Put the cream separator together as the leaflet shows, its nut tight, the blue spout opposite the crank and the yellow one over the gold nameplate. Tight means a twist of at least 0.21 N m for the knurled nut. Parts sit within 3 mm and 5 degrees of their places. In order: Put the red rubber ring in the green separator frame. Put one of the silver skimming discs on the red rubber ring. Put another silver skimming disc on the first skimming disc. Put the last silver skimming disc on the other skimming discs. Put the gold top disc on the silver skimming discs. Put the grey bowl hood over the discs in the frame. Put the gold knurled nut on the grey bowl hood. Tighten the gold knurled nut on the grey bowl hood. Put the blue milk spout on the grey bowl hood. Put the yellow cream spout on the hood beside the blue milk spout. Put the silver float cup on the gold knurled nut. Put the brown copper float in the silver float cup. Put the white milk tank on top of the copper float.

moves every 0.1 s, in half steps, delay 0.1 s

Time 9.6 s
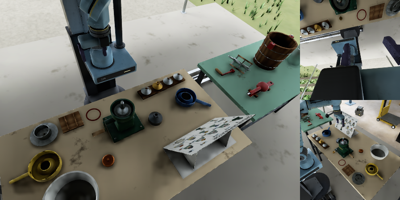C553 R463623391500600500413500450072e439578469

hold
B500495500
B500482500
B500468500
B500459500
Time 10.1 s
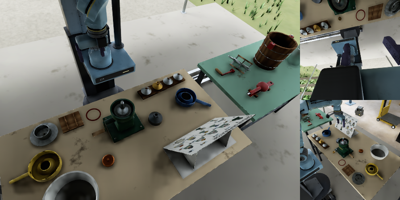C553 R457622388500600500413500450072e433578466

B500461500
B500472500
hold
hold
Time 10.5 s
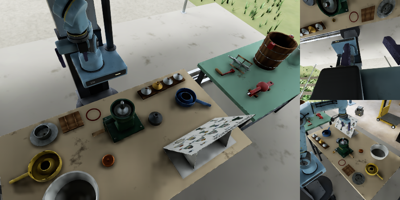C553 R446623381500600500413500450072e422578459

hold
hold
hold
hold
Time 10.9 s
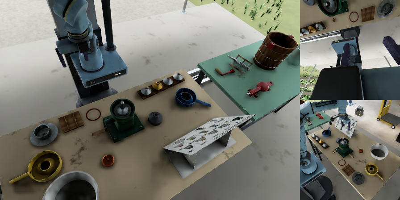C553 R447623382500600500413500450072e423578460

R496514501500502500460
R493532504500504500460
R487558507500508500460
R481582508500510500460
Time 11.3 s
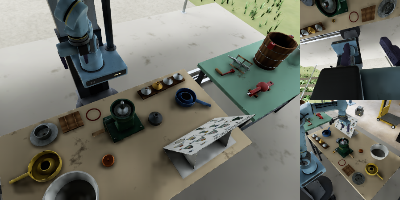C553 R445630383500600500412500453053e422578461

R477604509500512500466
R476620511500514500500
R474624514500516500500
R474624514500516500500
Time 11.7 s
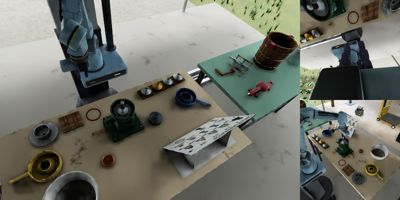C553 R440655385500600500407500462019e422578460

R474624514498516500500
R474626514498516500500
R476622511500514500500
R474626512500514500500
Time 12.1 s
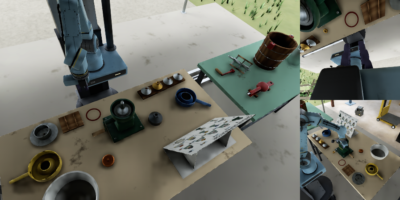C553 R435682388500600500404500473019e422581451

R473626510498514500500
R474628512498514500500
R475628509500514500500
R478624511500514500500
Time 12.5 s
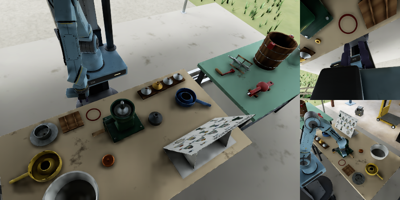C553 R430707390500600500402500483019e422586438

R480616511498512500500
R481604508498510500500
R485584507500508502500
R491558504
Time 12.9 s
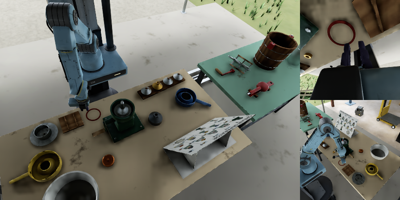C553 R425733393500600500400500492019e423603413

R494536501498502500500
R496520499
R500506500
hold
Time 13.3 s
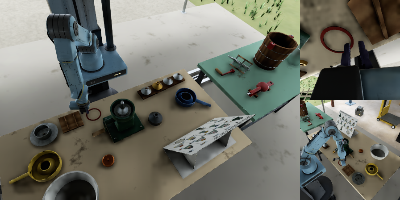C553 R424738393500600500400500493019e423607409

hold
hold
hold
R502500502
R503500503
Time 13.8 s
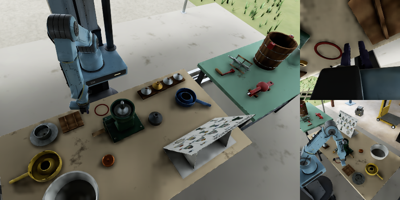C553 R424738393500600500400500493019e423607409

R503498505
R504498507
R506500507
R505500505
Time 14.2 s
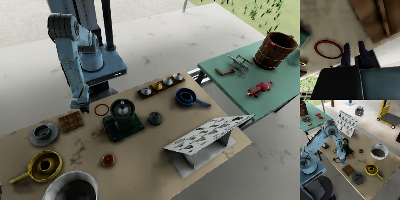C553 R425738394500600500400500493019e424607409

hold
hold
hold
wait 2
R507498503500492500500
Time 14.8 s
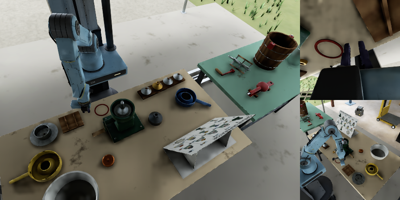C553 R426738395500600500400500493019e425607410

R513498505500482500500
R524496509500468500500
R532498514500456500500
R536500515500450500500
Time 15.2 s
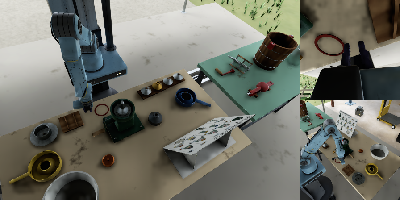C553 R430737396500600500403500475019e427606410

R536502513502452500500
R527502511500464500500
R516504507500476500500
R507502505500488500500
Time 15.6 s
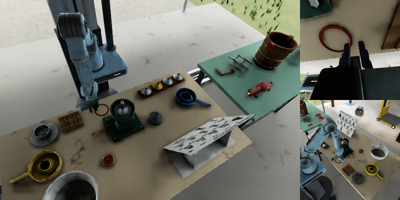C553 R436738399500600500416500446019e432606411

hold
R500500500
hold
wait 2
R500506500
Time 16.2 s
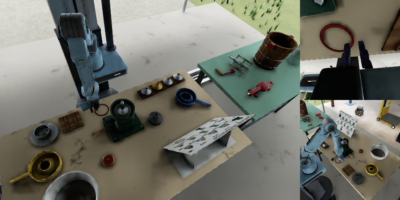C553 R437738399500600500417500444019e433606411

R500512500
R502518500
R502522500
R500522500
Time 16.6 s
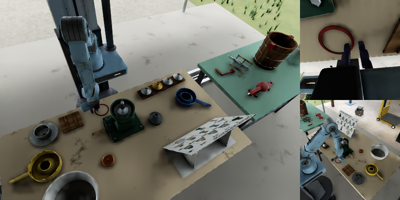C553 R437742399500600500417500444019e435610408

R498518498
R498510498
R498506498
hold
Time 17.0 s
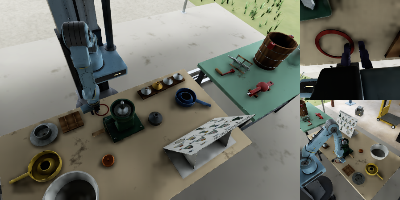C553 R437744399500600500417500444019e436612406

R500502500500500500481
hold
hold
hold
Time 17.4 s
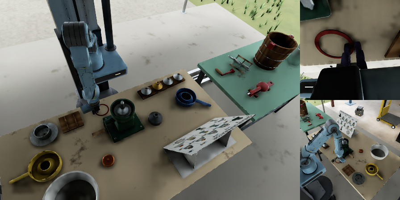C553 R437744399500600500417500444007e436612406

hold
hold
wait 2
R500498500
R500494500
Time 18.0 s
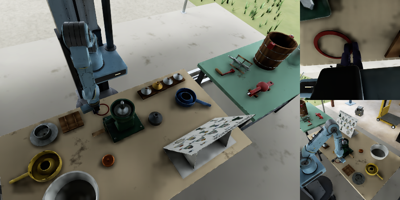C553 R437744399500600500417500444006e436612406

R500482500
R502470500
R504450499
R509434496
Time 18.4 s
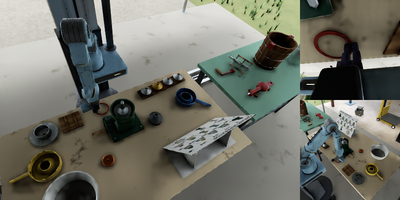C553 R437739398500600500417500444006e433606411

R516414490
R523400485
R527390482
R528388480
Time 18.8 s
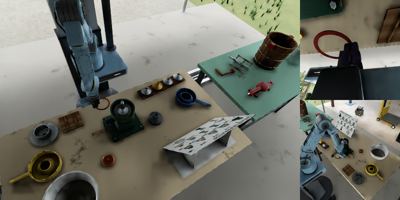C553 R441720396500600500417500444006e428592428

R534388476
R539390473
R547398469
R556408463
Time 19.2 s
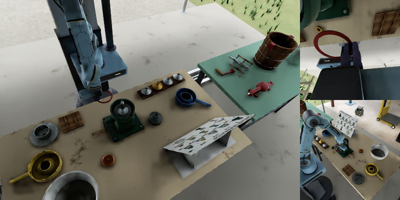C553 R448695391500600500417500444006e426584443

R568422455e508500500
R575440449
R575464449
R572484454
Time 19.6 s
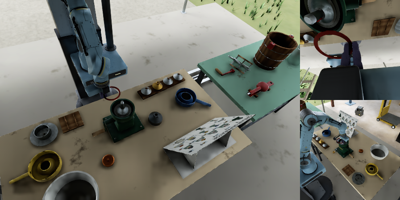C553 R462679381500600500417500444006e430586440

R554502464
R536512476
R516512490
R505510497
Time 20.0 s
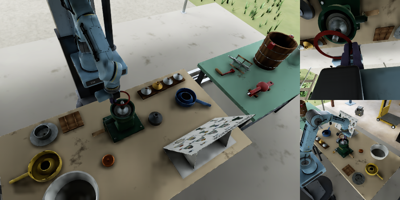C553 R473680374500600500417500444006e434589434

R500506500
hold
hold
hold
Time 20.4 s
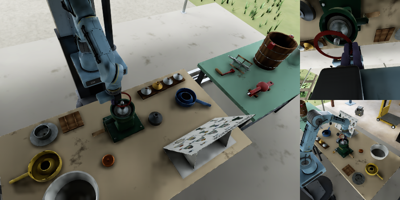C553 R473681374500600500417500444006e434590433

hold
R500508502
R502518502
R502534502
R502544502
R502550502
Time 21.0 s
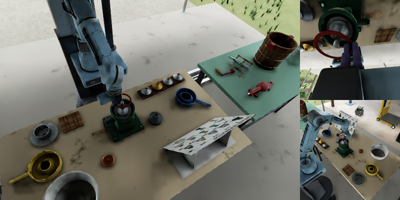C553 R473686374500600500417500444006e435591431

R500550502
R500544500
R500538500
R500532500
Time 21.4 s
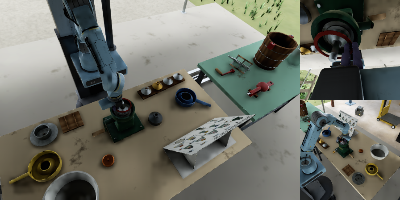C553 R473696374500600500417500444006e437595426

R500524500
R500516498
R500512498
R500508500
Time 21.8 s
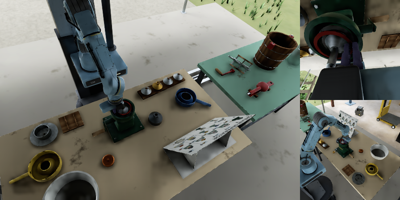C553 R473701374500600500417500444006e438596424

R498504500500500500515
R498502500500500500504
hold
hold
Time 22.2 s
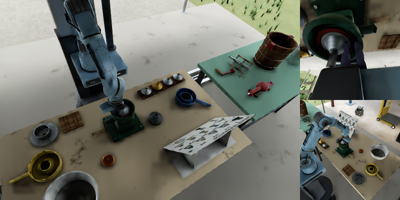C553 R473702374500600500417500444012e438596424

R500502500
hold
hold
R500498500
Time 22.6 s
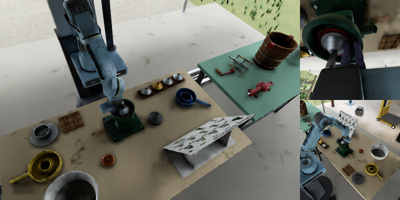C553 R473702374501600500417501444010e438597424

hold
hold
hold
R500496500
R500490500
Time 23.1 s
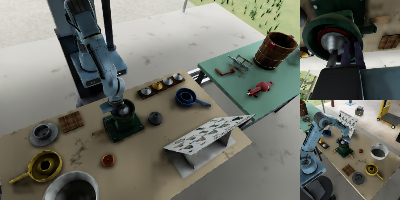C553 R473702374500600500417500444010e438596424

R500476500
R498462500
R498448500
R500440500
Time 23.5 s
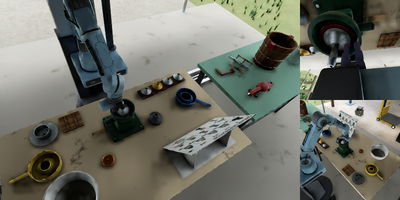C553 R473696375500600500417500444010e437594426

R505438505
R511444514502504502540
R525458531505508503540
R540482551507514505540
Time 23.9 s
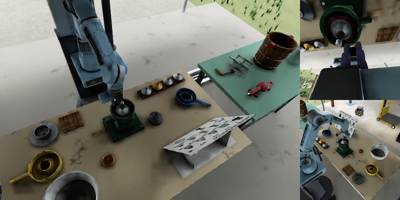C553 R476682378499600501416500446024e436589434

R556508572510518506540
R565530584511520506535
R568548590511522506500
R568556590511522506500
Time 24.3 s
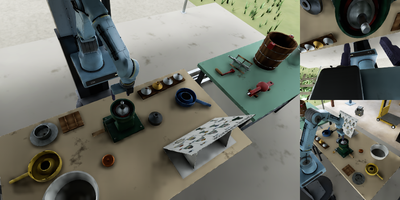C553 R488686392496600508409500458072e442589437

R569562592511522504500
R568568590511522504500
R566570586513522503500e556534484
R563572583513520503500
